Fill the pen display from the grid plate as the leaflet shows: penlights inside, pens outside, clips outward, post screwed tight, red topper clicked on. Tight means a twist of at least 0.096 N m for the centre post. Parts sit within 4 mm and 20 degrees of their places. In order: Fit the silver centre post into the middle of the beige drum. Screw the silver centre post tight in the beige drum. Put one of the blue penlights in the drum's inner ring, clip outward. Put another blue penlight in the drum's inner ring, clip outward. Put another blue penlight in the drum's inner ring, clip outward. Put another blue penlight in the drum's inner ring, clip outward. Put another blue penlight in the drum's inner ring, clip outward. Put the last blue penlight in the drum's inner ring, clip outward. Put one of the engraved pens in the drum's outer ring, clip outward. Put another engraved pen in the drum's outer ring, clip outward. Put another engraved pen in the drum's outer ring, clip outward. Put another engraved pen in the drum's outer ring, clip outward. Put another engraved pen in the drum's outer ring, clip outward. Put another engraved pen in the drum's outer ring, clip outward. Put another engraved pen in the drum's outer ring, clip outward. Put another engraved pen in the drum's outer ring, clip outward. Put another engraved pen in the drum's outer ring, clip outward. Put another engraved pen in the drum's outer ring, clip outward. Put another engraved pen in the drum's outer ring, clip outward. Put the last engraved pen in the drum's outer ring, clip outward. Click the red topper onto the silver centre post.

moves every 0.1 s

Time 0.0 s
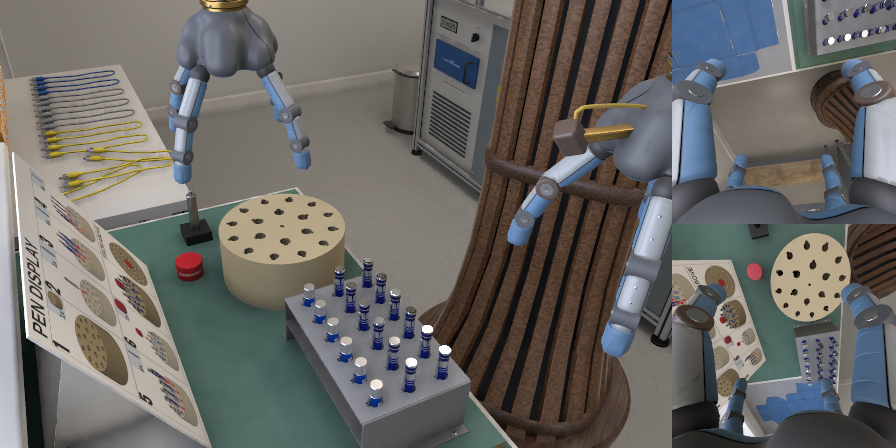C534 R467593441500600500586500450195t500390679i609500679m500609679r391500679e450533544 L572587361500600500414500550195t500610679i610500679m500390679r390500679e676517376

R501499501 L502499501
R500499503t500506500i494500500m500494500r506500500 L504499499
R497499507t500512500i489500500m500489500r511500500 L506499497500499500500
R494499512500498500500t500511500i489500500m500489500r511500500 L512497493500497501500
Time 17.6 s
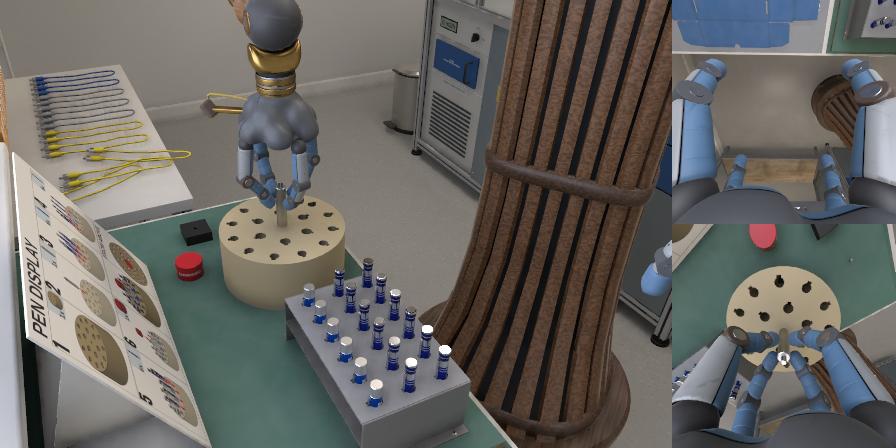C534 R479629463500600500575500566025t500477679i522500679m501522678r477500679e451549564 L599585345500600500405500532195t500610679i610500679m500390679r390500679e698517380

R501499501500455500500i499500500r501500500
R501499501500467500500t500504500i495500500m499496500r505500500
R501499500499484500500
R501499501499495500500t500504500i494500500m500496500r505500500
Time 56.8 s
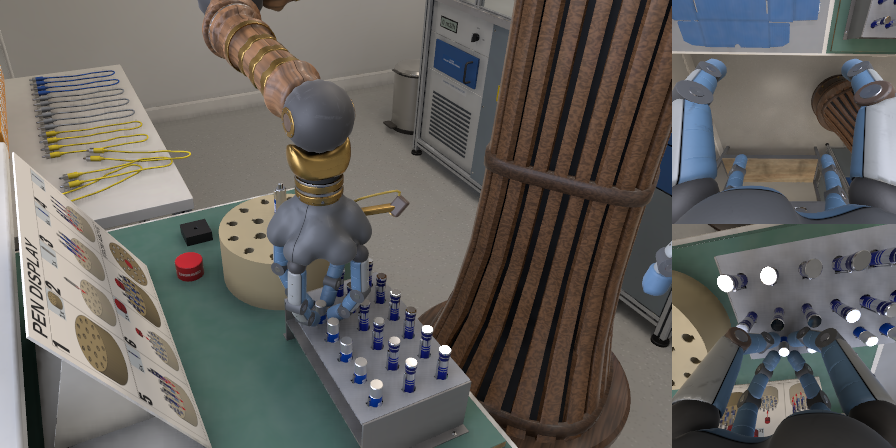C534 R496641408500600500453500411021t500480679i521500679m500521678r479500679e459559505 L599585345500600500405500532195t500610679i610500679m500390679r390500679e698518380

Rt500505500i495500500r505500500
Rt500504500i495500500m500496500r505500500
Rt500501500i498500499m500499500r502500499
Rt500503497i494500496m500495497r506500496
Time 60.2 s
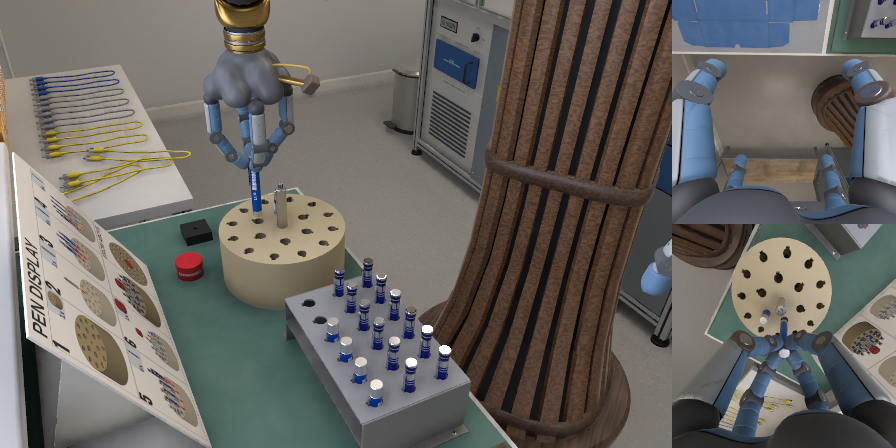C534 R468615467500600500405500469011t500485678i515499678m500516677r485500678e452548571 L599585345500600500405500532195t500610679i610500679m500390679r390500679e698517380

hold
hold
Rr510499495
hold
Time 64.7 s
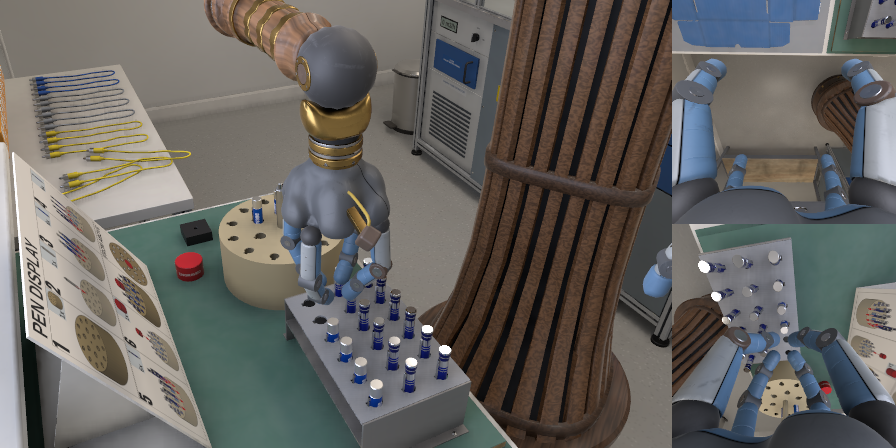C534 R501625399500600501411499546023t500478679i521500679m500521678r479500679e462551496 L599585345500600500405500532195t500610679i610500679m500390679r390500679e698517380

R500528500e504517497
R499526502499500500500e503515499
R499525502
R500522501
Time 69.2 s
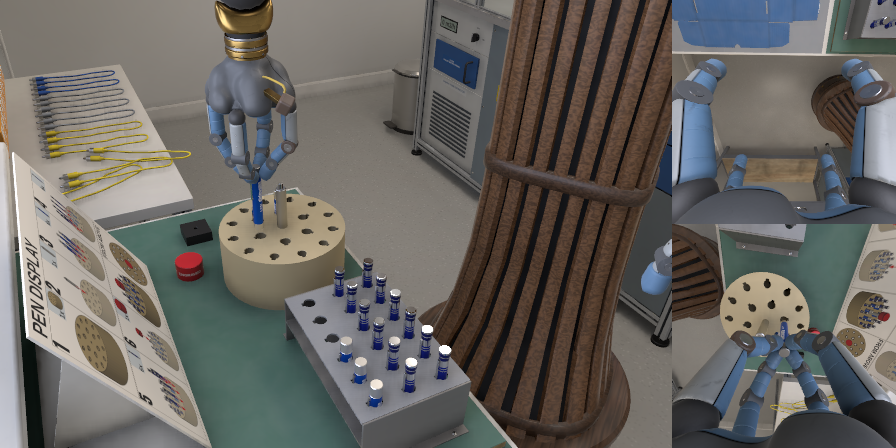C534 R470614456500600499402500522011t500485678i516500678m500516678r485500678e451549559 L599585345500600500405500532195t500610679i610500679m500390679r390500679e698517380

Rt500505497i492500496m499492496r508499496
Rt500504498i494500497m499494497r506500497
hold
hold
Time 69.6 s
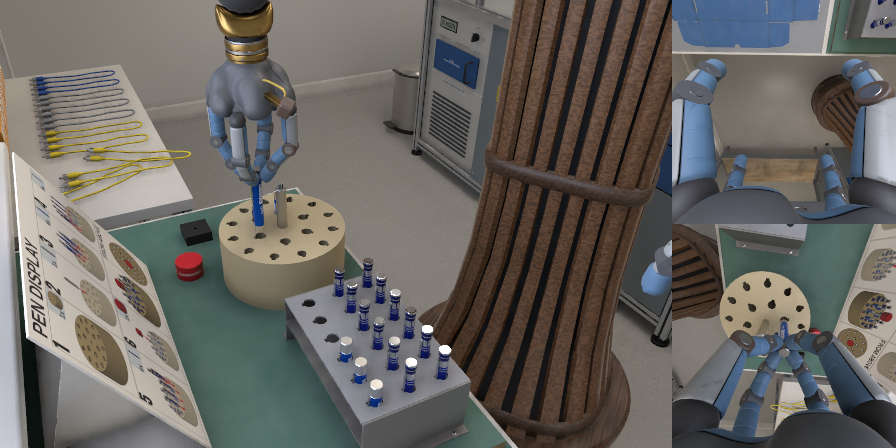C534 R470615456500600500402500522012t500484678i516500678m500516678r485500678e451549559 L599585345500600500405500532195t500610679i610500679m500390679r390500679e698517380

hold
R501499500
hold
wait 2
R502502500
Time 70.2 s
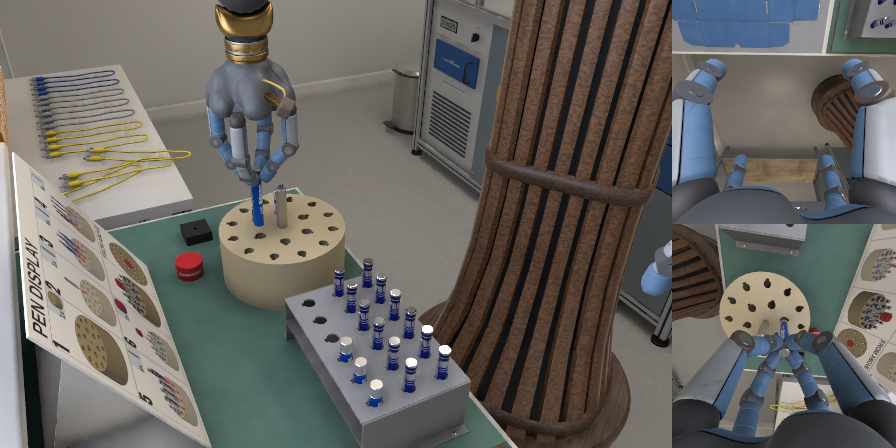C534 R470615456500600500402500522012t500484678i516500678m500516678r485500678e451549559 L599585345500600500405500532195t500610679i610500679m500390679r390500679e698517380

R503505499
R502507499
R501509500
R501513501
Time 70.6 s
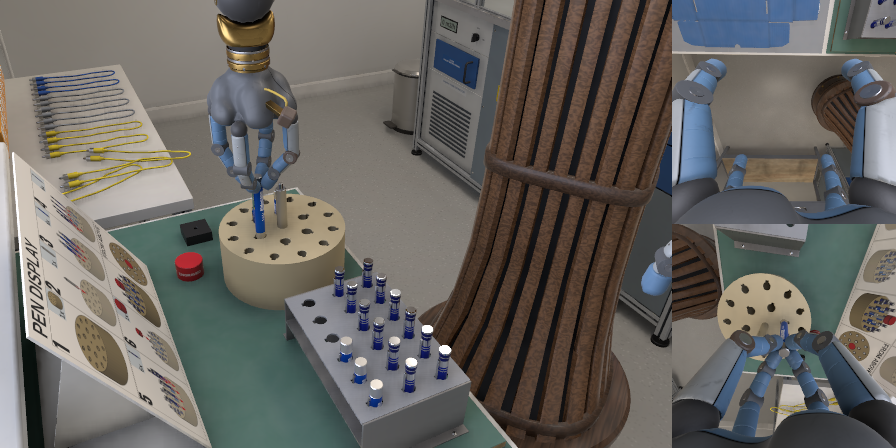C534 R471618456500600500402500522012t500484678i516500678m500516678r485500678e451552558 L599585345500600500405500532195t500610679i610500679m500390679r390500679e698517380

R501516502
R501520501e501510499
R500522501e501510499
R500522501t500505497i493500496m500493496r507499496
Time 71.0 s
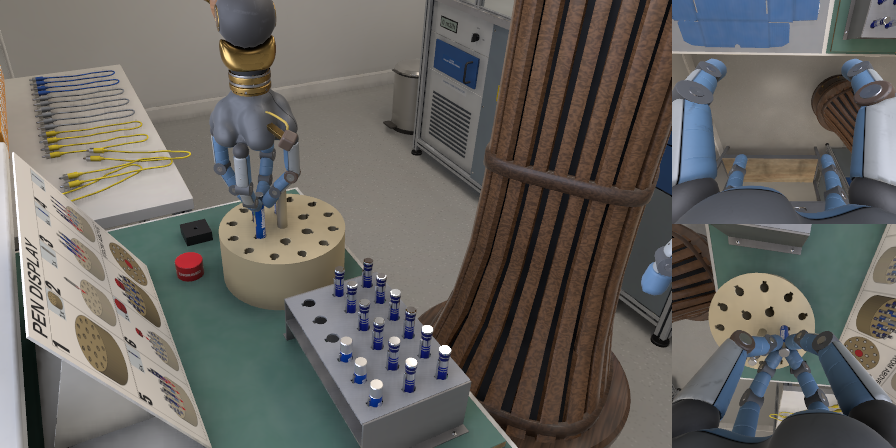C534 R471627456500600500402500522012t500484678i516500678m500516678r485500678e451556558 L599585345500600500405500532195t500610679i610500679m500390679r390500679e698518380

R501519501t500506497i492500496m500492496r508499496
R501514501t500505497i493500496m500493496r507499496
R501508501i494500497m500494497r506499497
R501503501
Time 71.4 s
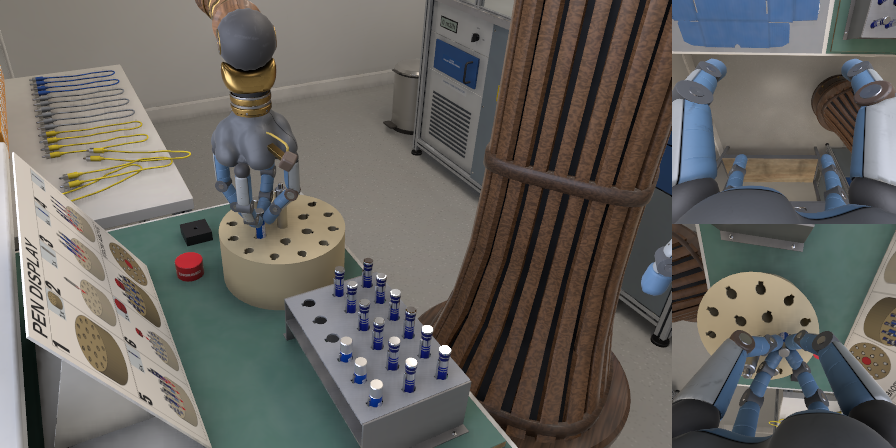C534 R471634456500600500402500522011t500484678i516500678m500516678r485499678e452560559 L599585345500600500405500532195t500610679i610500679m500390679r390500679e698518380

hold
hold
R501500500t500503499i495500498m500495498r505500498
Rt500501499i498500499m500498499r502500499
Rt500499500i501500500m500501500r499500500
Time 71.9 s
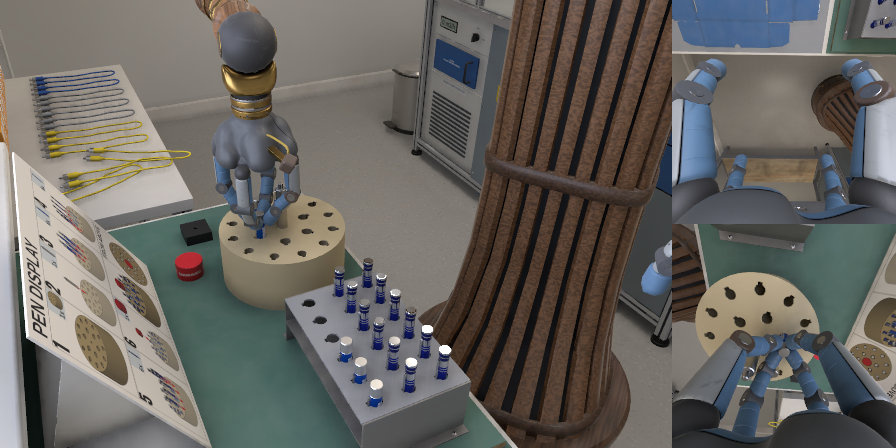C534 R471635456500600500402500522012t500484678i516500678m500516678r484499679e452561558 L599585345500600500405500532195t500610679i610500679m500390679r390500679e698518380

R501498501t500499500i501500500m500501500r499500500
R501497501t500498500i502500500m500502500r498500500
R501494501t500501500i500500499m500500499r500500499
R501486501t500498500i502500500m500502500r498500500
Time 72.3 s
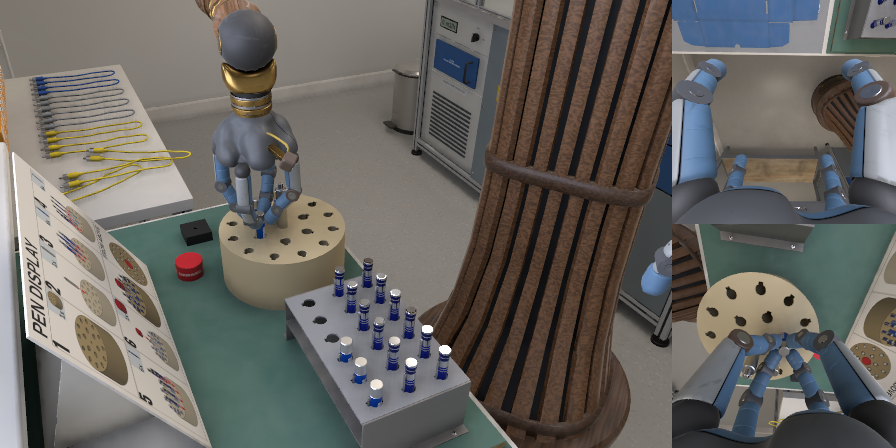C534 R471633456500600500402500522016t500482678i518500678m500518678r483499679e452560559 L599585345500600500405500532195t500610679i610500679m500390679r390500679e698518380

R501476501t500498500i502500500m500503500r497500500e497485498
R500462500t500497500e496478496
R502452498i502500500r497500500e496476492
R510454484500501500500t500498500e496477475
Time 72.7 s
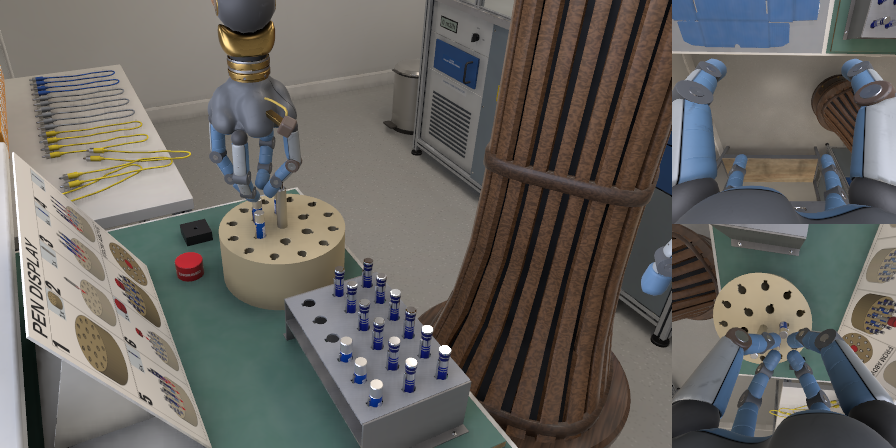C534 R471618455500600500402500522021t500480678i520500678m500520678r480499678e451551558 L599585345500600500405500532195t500610679i610500679m500390679r390500679e698517380

R518462468500503500500i502500501m500501501e496479459
R526477454500505500500e499486442
R530491446501506500500e503495434
R531498444500506500500r500501500e508500432
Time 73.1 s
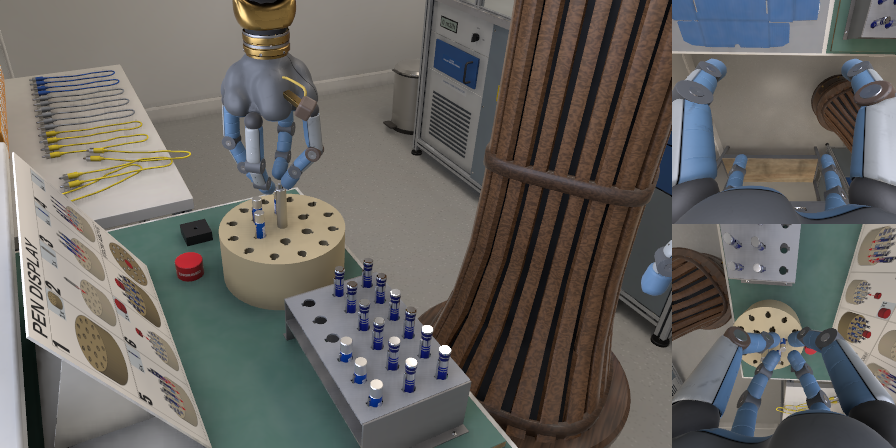C534 R481607436500600501404500528023t500479678i521500679m500521679r479499678e450545536 L599585345500600500405500532195t500610679i610500679m500390679r390500679e698518380

R532499445499506500500e512499435
R532501446499506500500e516500436
R531504446499506500500e519503440
R530510446499507500500e523504441
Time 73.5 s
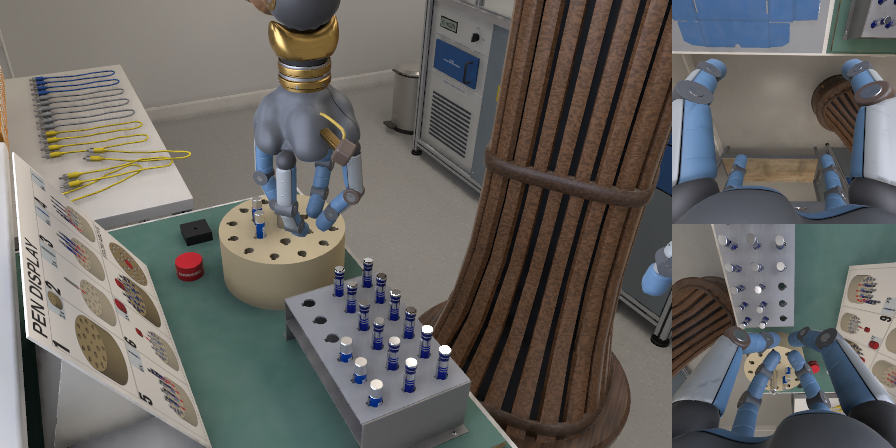C534 R494608411500600501407500537023t500478678i522500679m500521679r479500678e456545508 L599585345500600500405500532195t500610679i610500679m500390679r390500679e698517380

R529517448499507500500
R524528457498505501500
R517536469498504501500
R509536484e513520483
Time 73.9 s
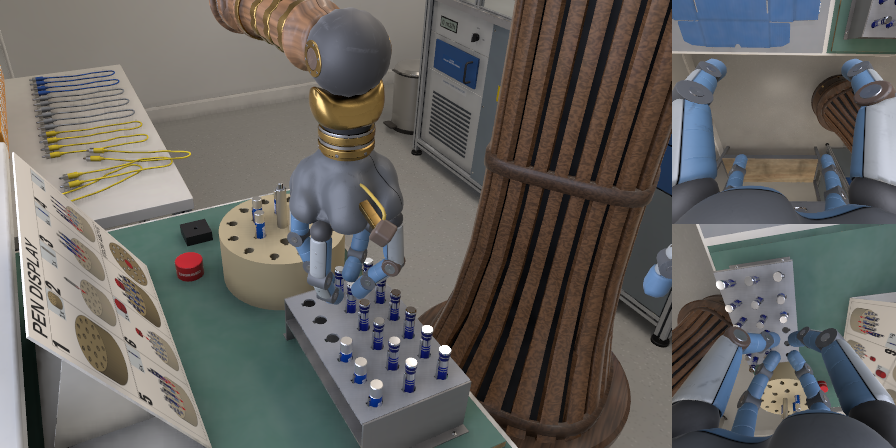C534 R504620391500600501411499545023t500478678i522500679m500521679r479500678e466550488 L599585345500600500405500532195t500610679i610500679m500390679r390500679e698517380

R503532495498501500500e506515494
R500528500
R500526502
R499524502
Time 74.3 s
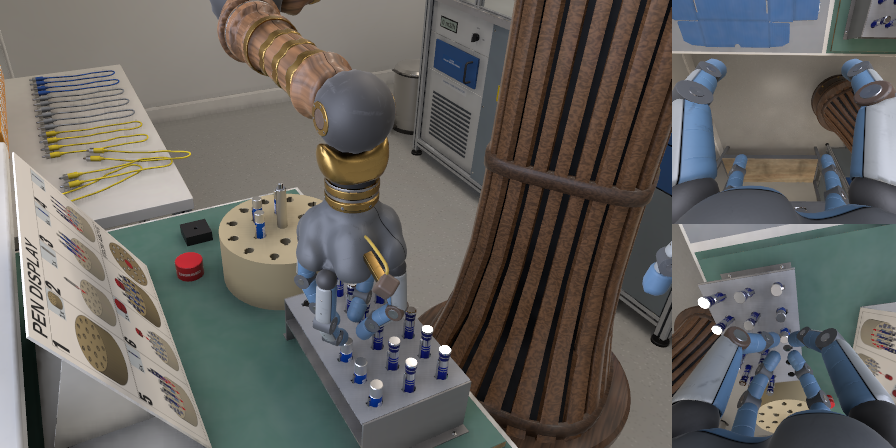C534 R505633390500600500411500546023t500478678i522500679m500521679r479500678e468557487 L599585345500600500405500532195t500610679i610500679m500390679r390500679e698517381

R500522502
R500517501
R500510501
R500504502
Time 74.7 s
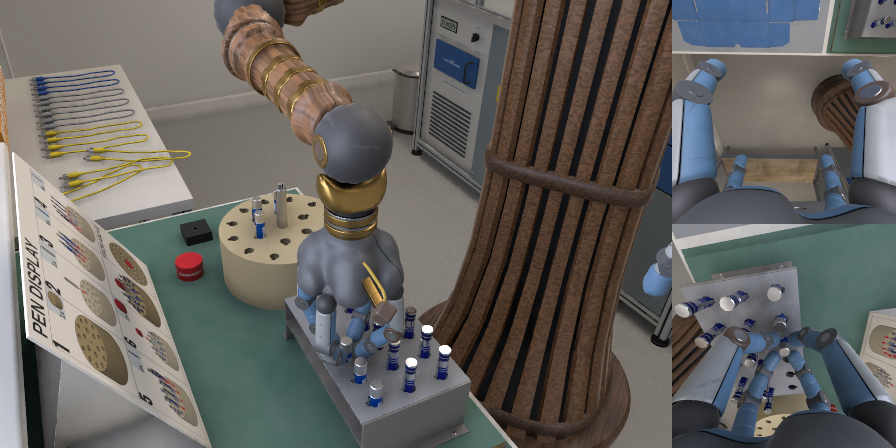C534 R506641390500600500411500546023t500478678i522500679m500521679r479500678e469562488 L599585345500600500405500532195t500610679i610500679m500390679r390500679e698517381

hold
hold
hold
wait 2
R499499501
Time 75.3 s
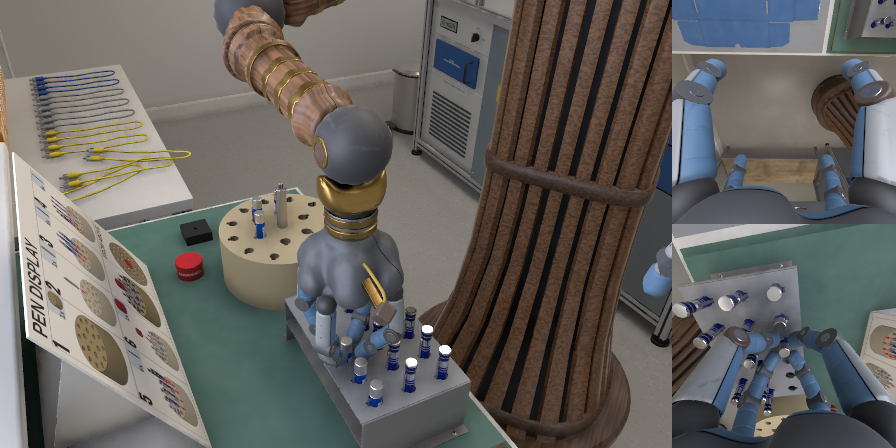C534 R505641390500600500411500546023t500478678i522500679m500521679r479500678e469562488 L599585345500600500405500532195t500610679i610500679m500390679r390500679e698517380

hold
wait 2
Rt500504501i495500500m500495500r504500501
hold
Rt500504500i494500500m500494500r505500500
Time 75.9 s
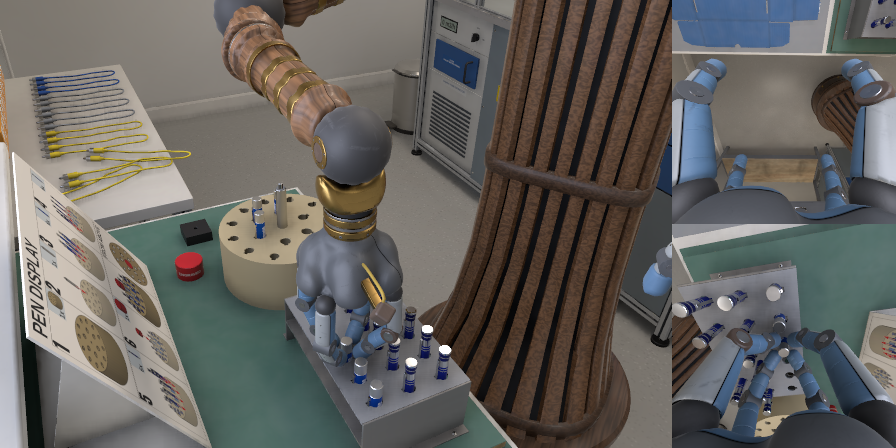C534 R505641390500600500411500546018t500481679i519500679m500518679r481500680e469562488 L599585345500600500405500532195t500610679i610500679m500390679r390500679e698517380

Rt500503499i497500499m500498499
Rt500504498i494500497m500494497r506500497
Rt500507497i490500495m500490495r510500495
Rt500508495i488500493m500487493r513500492
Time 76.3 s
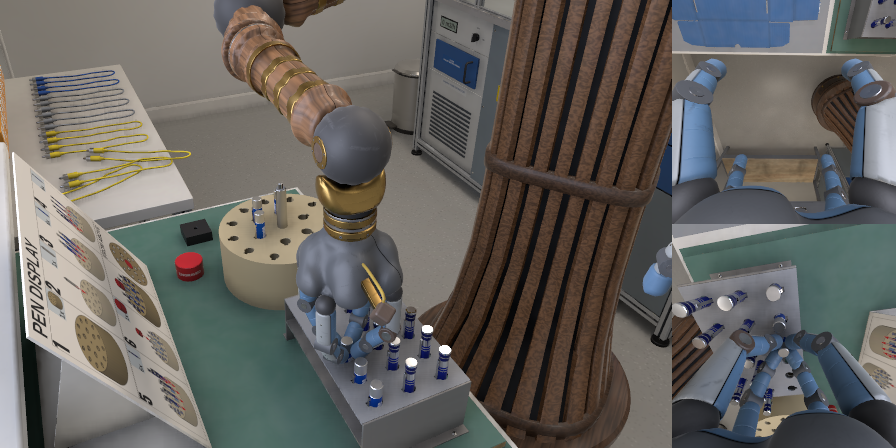C534 R505641390500600500411500546012t500484678i515500678m500515678r484500679e469562488 L599585345500600500405500532195t500610679i610500679m500390679r390500679e698517381

Rt500508496r512500493
R500493502m500489494e501494496
R500482502r511500494
R499468501
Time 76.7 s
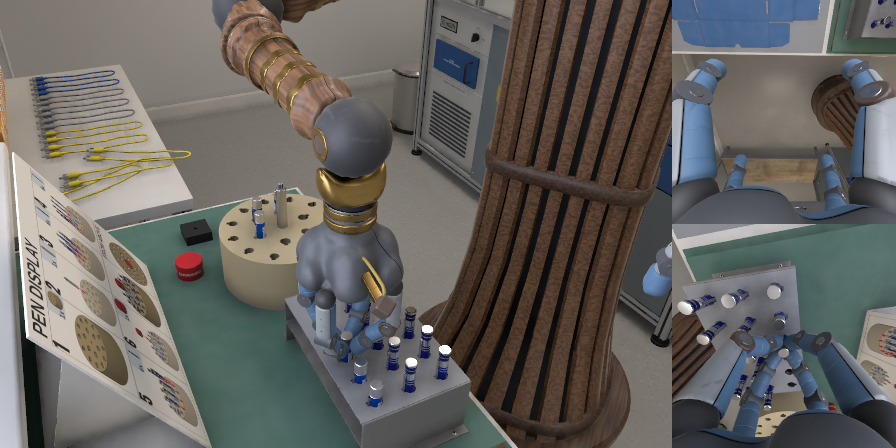C534 R505637390500600500411500546011t500484678i515500678m500515678r484500678e468559488 L599585345500600500405500532195t500610679i610500679m500390679r390500679e698517381

R500455501e498479497
R499445504500499500500e497471497
R498440507501497500500e497470499
R493445519501489500500e491473511
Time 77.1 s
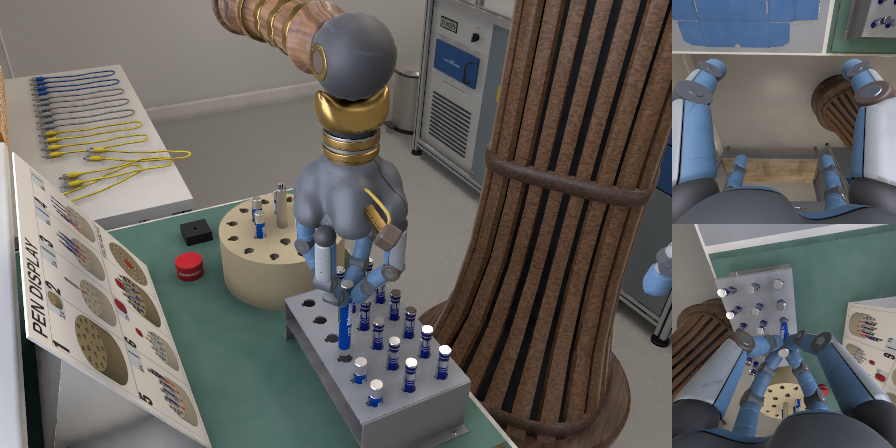C534 R505615391500600499410500544011t500484678i515500678m500515678r484500678e466547489 L599585345500600500405500532195t500610679i610500679m500390679r390500679e698517380

R486459538501477500500e482481530
R479475553501469499500e477491544
R475486560501465499500e477496551
R475494562501463500500e479501556
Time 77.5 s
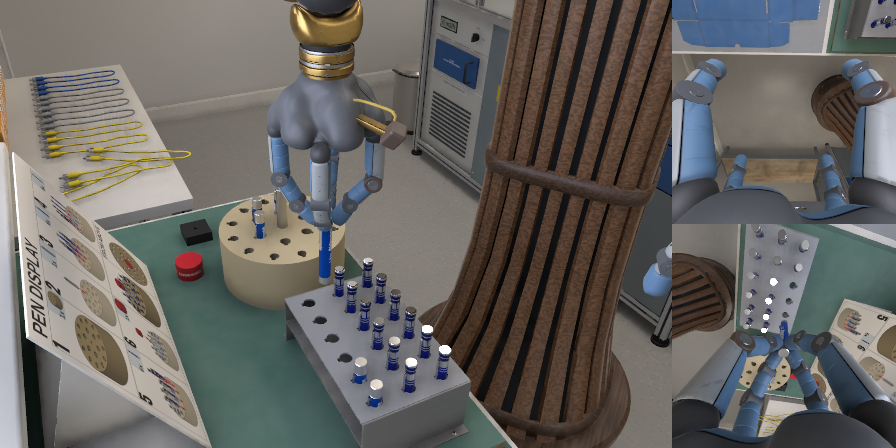C534 R497602411500600499400500502011t500484678i515500678m500515678r484500678e456541508 L599585345500600500405500532195t500610679i610500679m500390679r390500679e698517380

R476497562501463500500e482502559
R476502561501463499500e486504560
R476506561502463499500
R479512556502467500500
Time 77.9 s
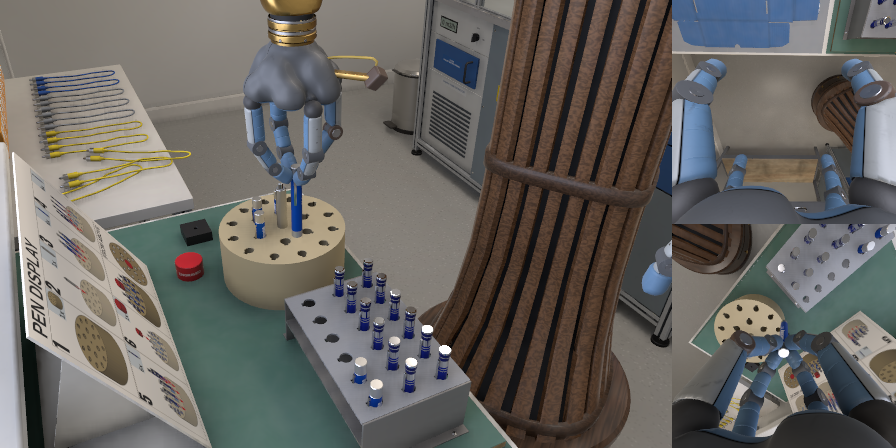C534 R486602438500600499415499448011t500484678i515500678m500515678r484500678e450543536 L599585345500600500405500532195t500610679i610500679m500390679r390500679e698518381

R483521546501474500500
R489525531501483500500
R495524515502492500500e501511512
R499517504e500506502
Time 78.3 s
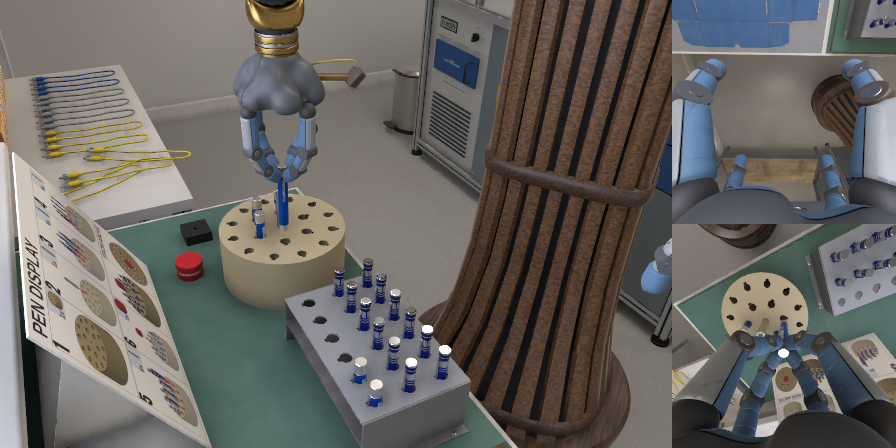C534 R481612452500600499432500426011t500484678i515500678m500515678r484500678e450549552 L599585345500600500405500532195t500610679i610500679m500390679r390500679e698518380

R501508501
R501501501500500500500
Ri490501495
hold
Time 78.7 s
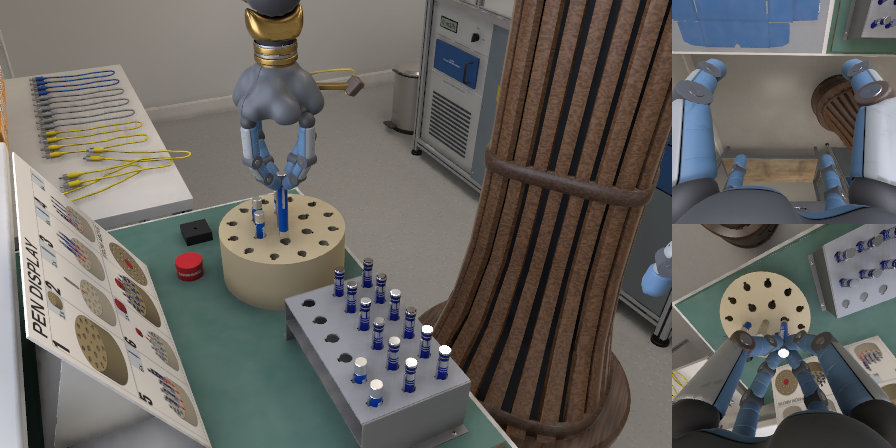C534 R481614452500600500433500426011t500484678i515500678m500515678r484500678e450550552 L599585345500600500405500532195t500610679i610500679m500390679r390500679e698518380

hold
hold
R502499500
hold
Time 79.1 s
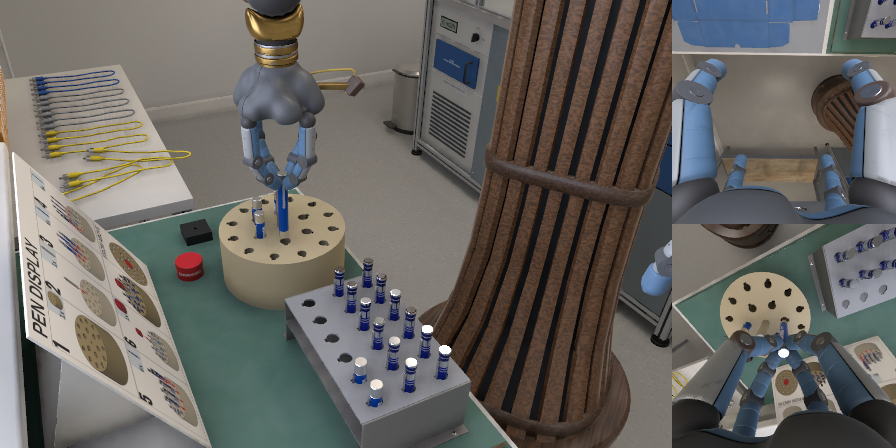C534 R481614452500600500433500426011t500484678i515500678m500515678r484500678e450550552 L599585345500600500405500532195t500610679i610500679m500390679r390500679e698518380

hold
hold
R502503500
R502506500
R502508500
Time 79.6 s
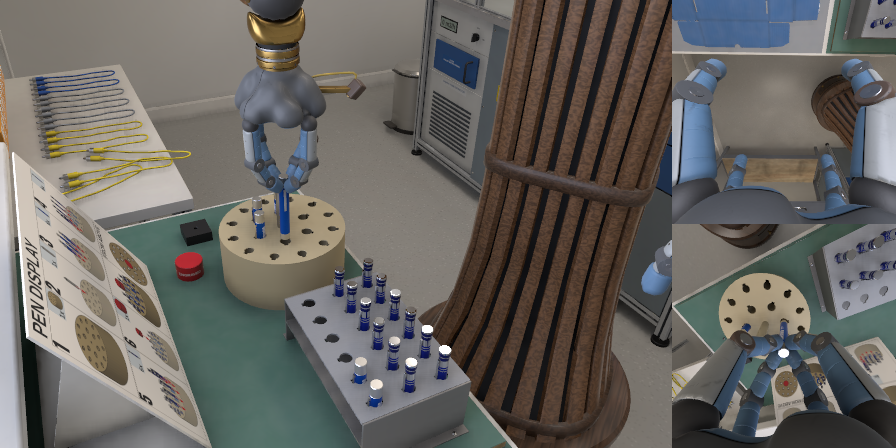C534 R482616452500600500433500426011t500484678i515500678m500515678r484500678e450551552 L599585345500600500405500532195t500610679i610500679m500390679r390500679e698518380

R501509500
R501512501
R501516501
R501521501e501509499
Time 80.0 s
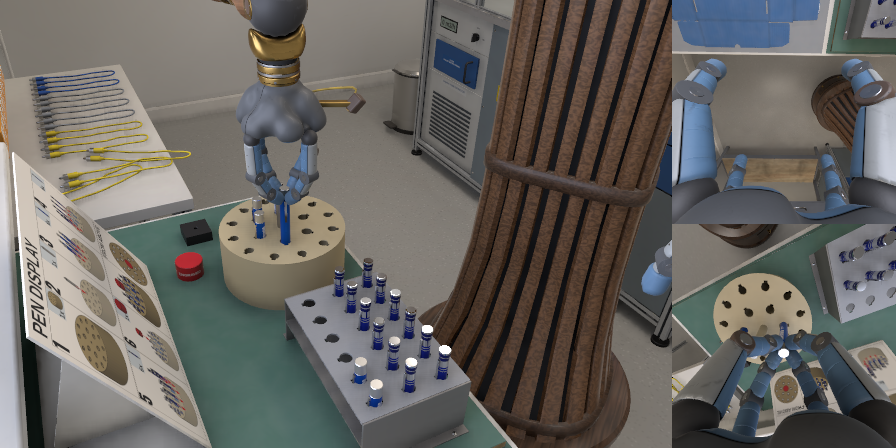C534 R482622452500600500433500426011t500484678i515500678m500515678r484500678e451555552 L599585345500600500405500532195t500610679i610500679m500390679r390500679e698518380

R500523501
R500522501
R501519501
R501513501
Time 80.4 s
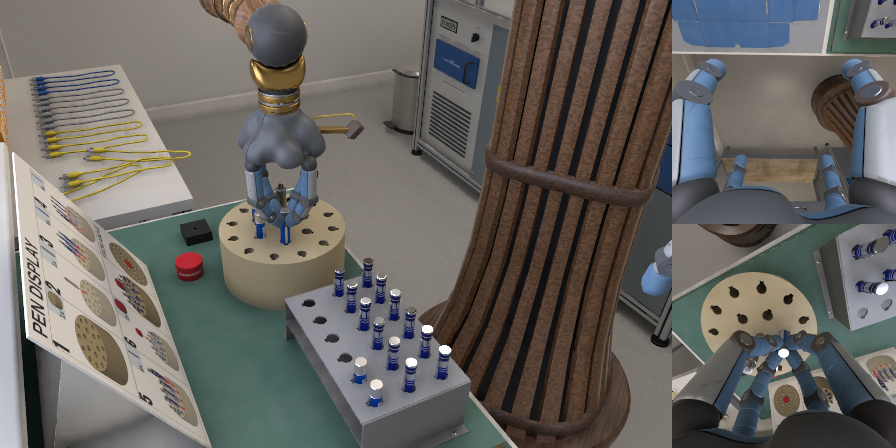C534 R481632452500600500433500426011t500484678i515500678m500515678r484500678e452560552 L599585345500600500405500532195t500610679i610500679m500390679r390500679e698517380

R501508501
R501504501t500508495i490500494m499490494
hold
hold
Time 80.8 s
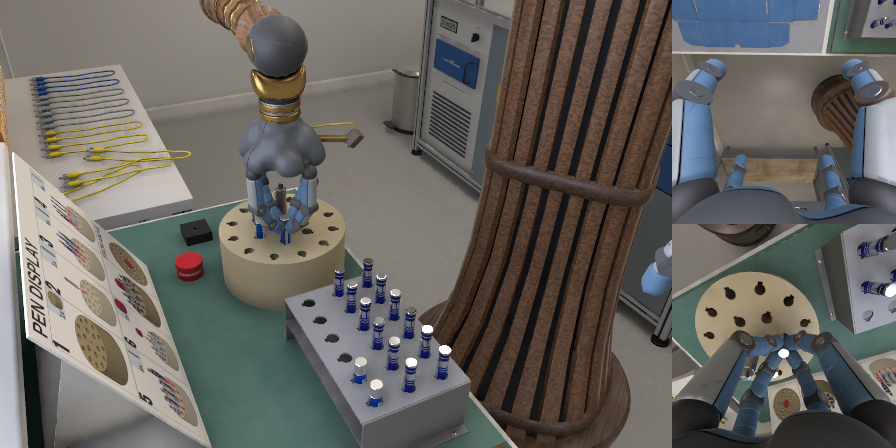C534 R481635452500600500433500426011t500485678i515500678m500515678r484500678e452561552 L599585345500600500405500532195t500610679i610500679m500390679r390500679e698517380

hold
Rt500506497i493500496m500492496r508500496
R501500501t500502499i497500499m500497499r503500499
Rt500499500i501500500m500501500r499500500
R501498501t500499500i501500500m500501500r499500500
R501497501t500498500i502500500m500502500r498500500
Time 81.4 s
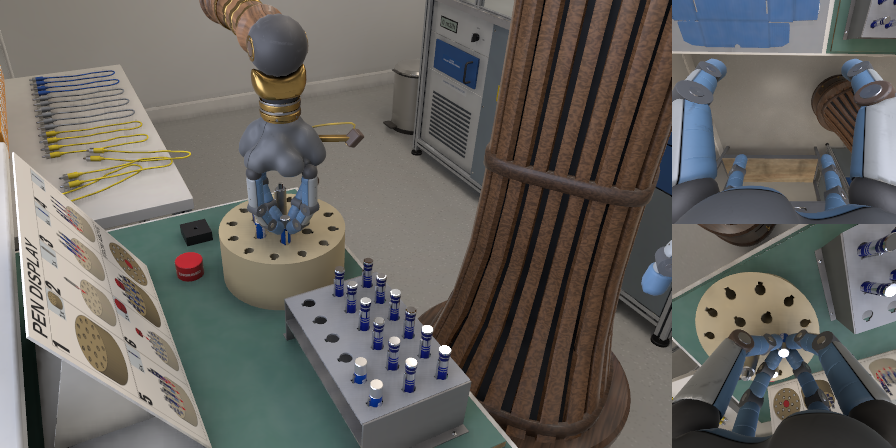C534 R482634452500600500433500426014t500483678i517500679m500517679r483500679e452561553 L599585345500600500405500532195t500610679i610500679m500390679r390500679e698517380

R501494500t500501499i499500499m500499499r501500499
R501485500t500498499i502500499m500502499r498500499
R501474501t500498500i502500500
R501459500i503500500m500503500r497500500e496476494
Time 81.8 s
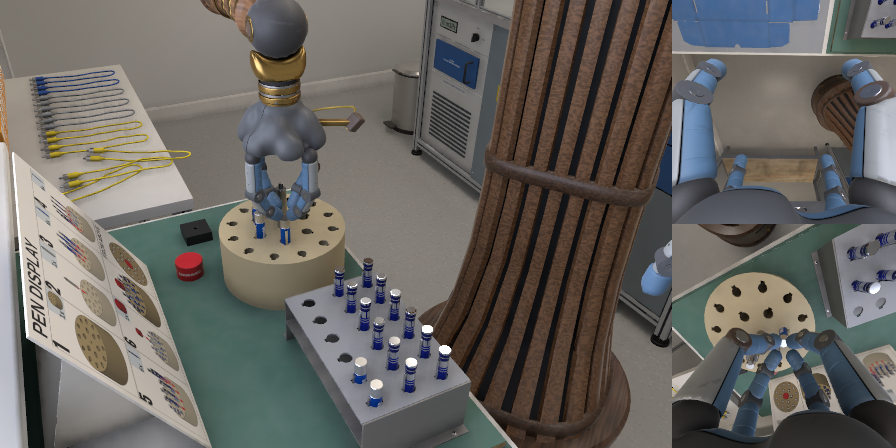C534 R482626452500600500433500426017t500481678i518500678m500518678r481500678e451558552 L599585345500600500405500532195t500610679i610500679m500390679r390500679e698517380

R503448495t500498501i503500501m500503501e495470489
R509448479500498500500r498500501e497470468
R516455462501496500500t500498501i502500501m500502501e499475450
R522468448501494500500e503481438
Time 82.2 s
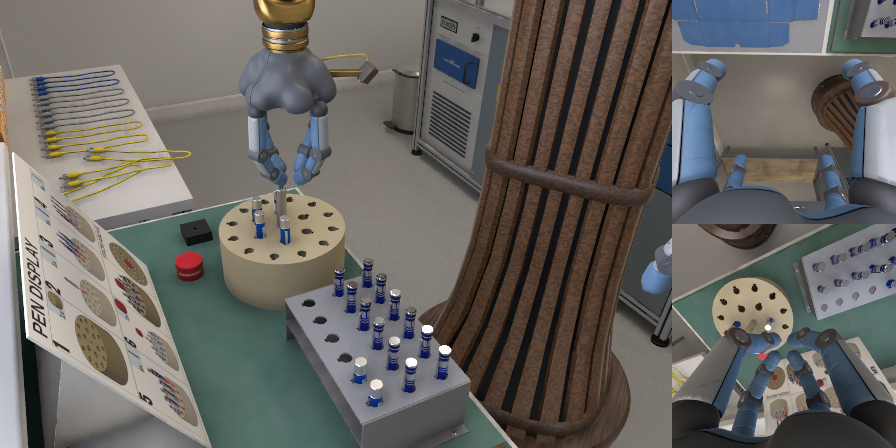C534 R486605440500600500436500423022t500479679i521500679m500521679r479500679e450545541 L599585345500600500405500532195t500610679i610500679m500390679r390500679e698517380

R525481441500494500500e509486431
R527490438500494500500e514493431
R527495439499494500500e519496432
R527501439499494500500e523499435
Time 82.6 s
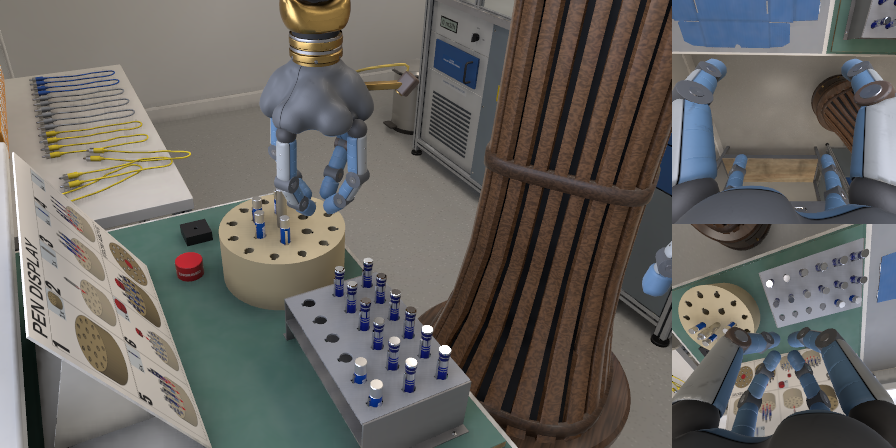C534 R497601412500600501443501418023t500479679i521500679m500521679r479500679e455540511 L599585345500600500405500532195t500610679i610500679m500390679r390500679e698517380

R526508440499494500500e527503437
R525516441498494501500e529506443
R523527446498494501500e530515450
R518539458498495501500e527520460
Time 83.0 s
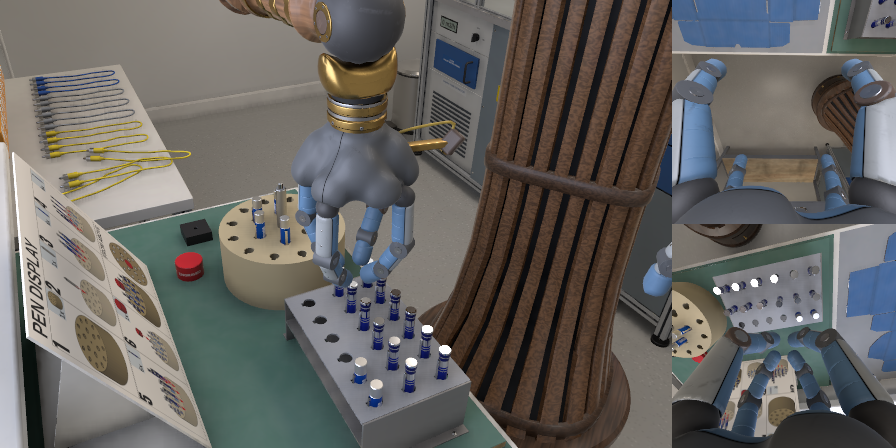C534 R507610387500600501451501413023t500479679i521500679m500521679r479500679e467543486 L599585345500600500405500532195t500610679i610500679m500390679r390500679e698517380

R512547472498496500500e521525473
R505543486498497500500e513525486
R501535496e506520496
R500530501e504518498
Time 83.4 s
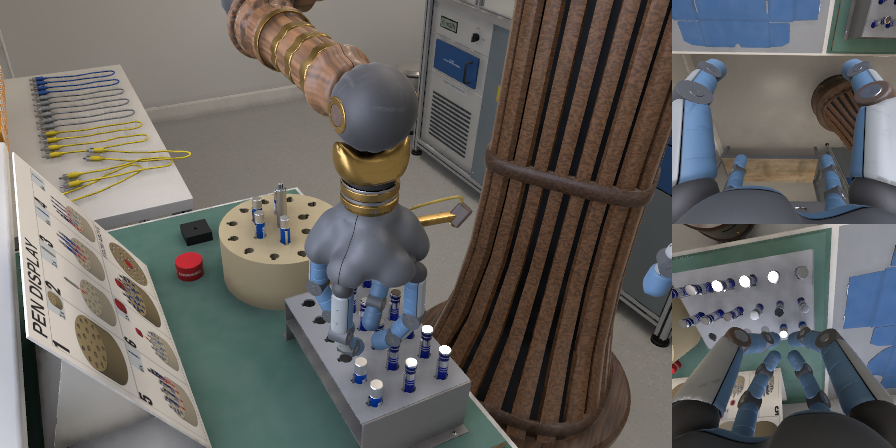C534 R510628381500600501454501411023t500479679i521500679m500521679r479500679e473552479 L599585345500600500405500532195t500610679i610500679m500390679r390500679e698517380

R499527502e503516500
R500525502
R499522501
R500517501
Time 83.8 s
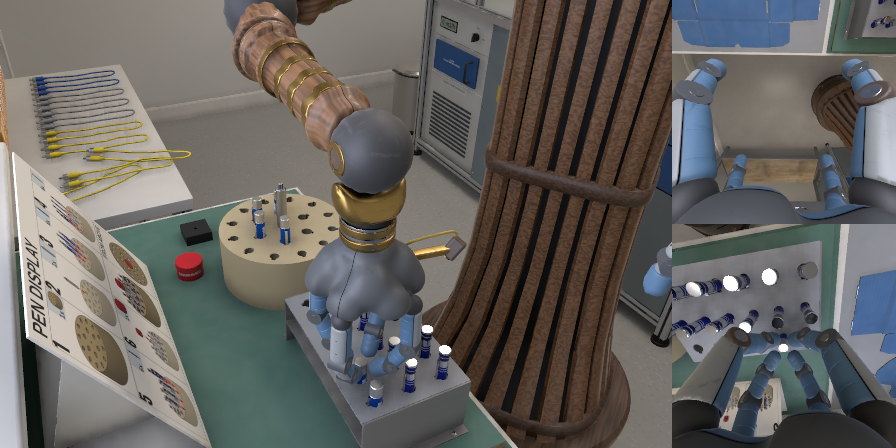C534 R510639381500600500454500411023t500479679i521500679m500521679r479500679e474558479 L599585345500600500405500532195t500610679i610500679m500390679r390500679e698517381

R500510502
R500504502
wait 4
R500499502
R499499502
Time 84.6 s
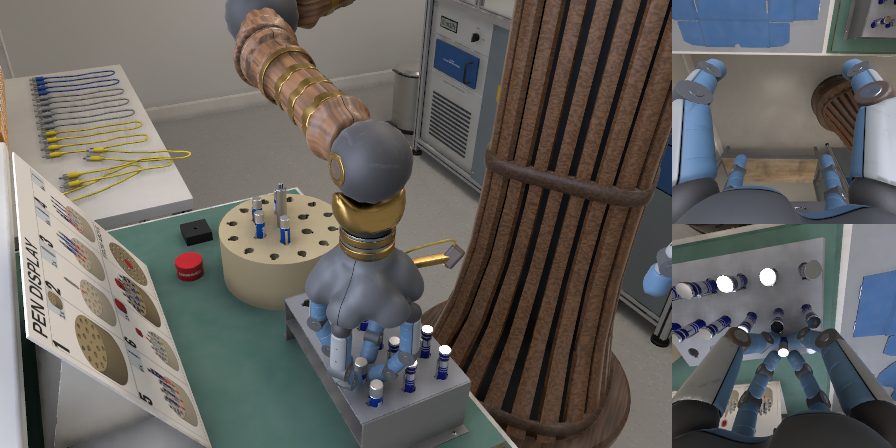C534 R510641381500600500454500411023t500479679i521500679m500521679r479500679e474560479 L599585345500600500405500532195t500610679i610500679m500390679r390500679e698517380

R499499502
hold
hold
Rt500505500i495500500m500495500r505500500
hold
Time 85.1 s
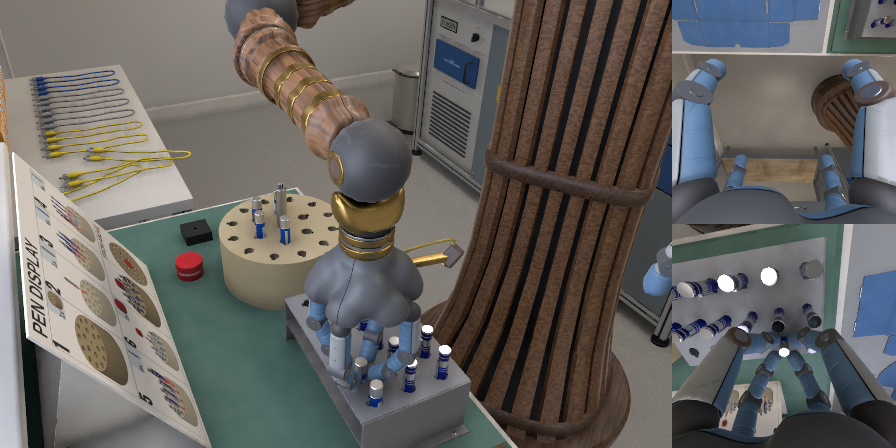C534 R509641381500600500454500411022t500479679i521500679m500521679r480500679e474560479 L599585345500600500405500532195t500610679i610500679m500390679r390500679e698517380

Rt500505500i495500500m500495500
Rt500501499i498500499m500498499r502500499
Rt500504498i494500497m500494497r506500497
Rt500507496i490500494m500490494r510500494
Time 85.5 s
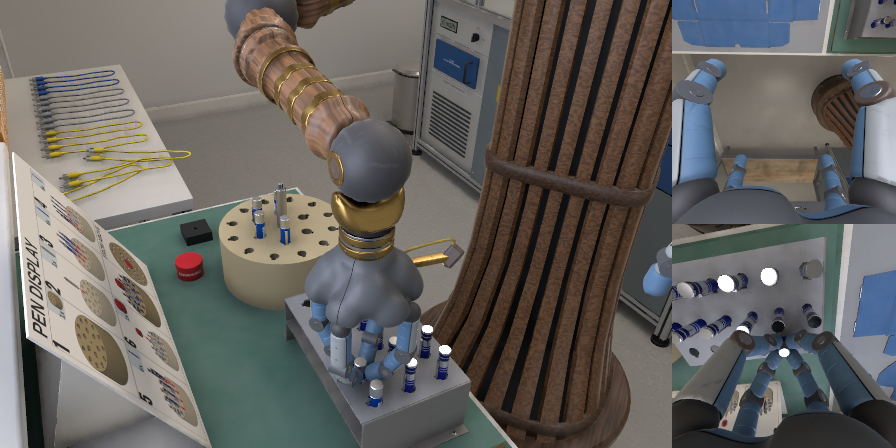C534 R509641381500600500454500411013t500483679i517500679m500517679r484500678e474560479 L599585345500600500405500532195t500610679i610500679m500390679r390500679e698517380

Rt500508496i488500494m500488494r512500494
Ri489500494
R500493502
R500482502r510499494
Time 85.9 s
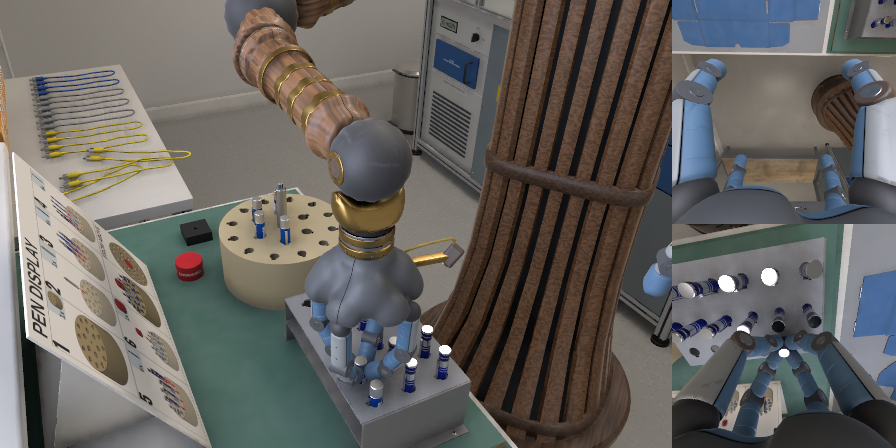C534 R510640381500600500454500411011t500485678i516500678m501515678r485501678e474560480 L599585345500600500405500532195t500610679i610500679m500390679r390500679e698517380

R500468501m499490494e499482496
R500456501e499474494
R499446503500499500500e498474497
R498440506500497500500e497471499
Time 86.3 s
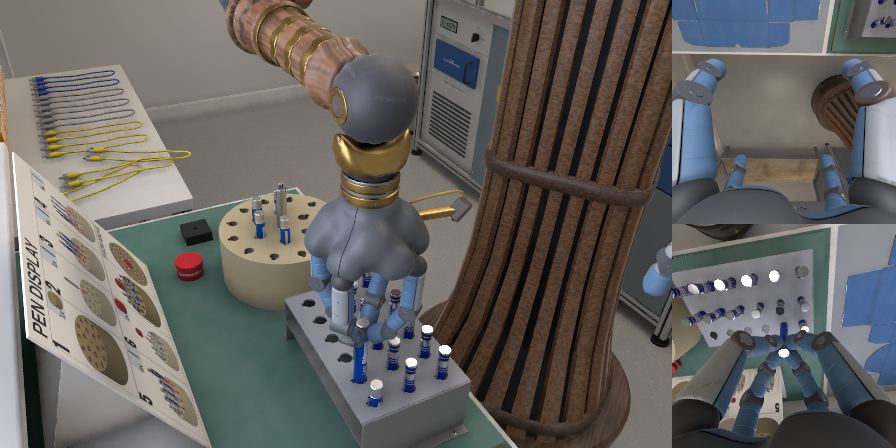C534 R510622381500600499454499411011t500484678i516500678m500515678r485500678e472550480 L599585345500600500405500532195t500610679i610500679m500390679r390500679e698517381

R495446517501487500500e492474508
R491460535501472500500e483482523
R487474548501461500500e477490535
R486485552501456499500e476496541
